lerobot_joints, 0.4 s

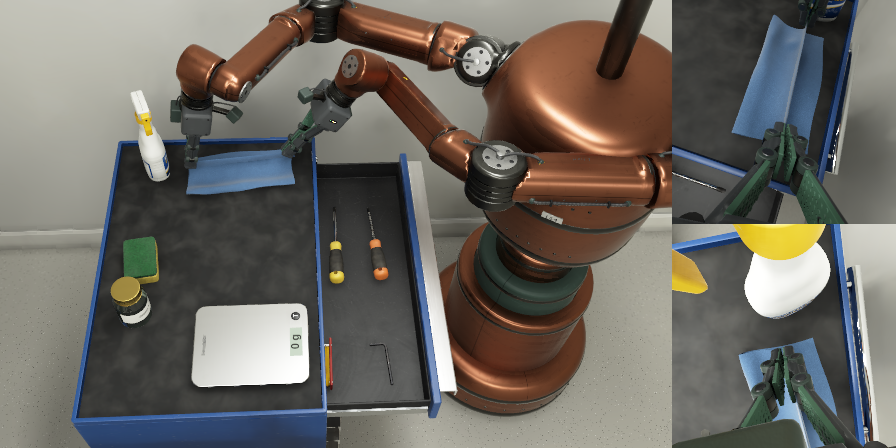R joints 44 85 -24 92 80 -94 55, 600 -630 151, 16 -13 -98, -63 -78 0, 2. L joints 111 -21 -73 67 57 -75 77, 426 -491 152, 45 -37 -81, -63 -77 0, 2. Torso joints 302. Camera 1183 295 1369, -45 -38 -81, -67 74 2
{"right_j1.pos": 43.5, "right_j2.pos": 85.5, "right_j3.pos": -24.0, "right_j4.pos": 92.2, "right_j5.pos": 79.9, "right_j6.pos": -93.5, "right_j7.pos": 54.6, "right_grip.pos": 2, "left_j1.pos": 111.3, "left_j2.pos": -21.0, "left_j3.pos": -73.0, "left_j4.pos": 67.5, "left_j5.pos": 57.0, "left_j6.pos": -75.1, "left_j7.pos": 76.7, "left_grip.pos": 1, "t1.pos": 302.2}

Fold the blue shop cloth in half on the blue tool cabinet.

{"right_j1.pos": 39.5, "right_j2.pos": 86.5, "right_j3.pos": -23.4, "right_j4.pos": 92.4, "right_j5.pos": 80.2, "right_j6.pos": -90.2, "right_j7.pos": 53.6, "right_grip.pos": 19, "left_j1.pos": 111.5, "left_j2.pos": -23.8, "left_j3.pos": -75.5, "left_j4.pos": 64.5, "left_j5.pos": 57.2, "left_j6.pos": -72.7, "left_j7.pos": 77.9, "left_grip.pos": 19, "t1.pos": 302.6}
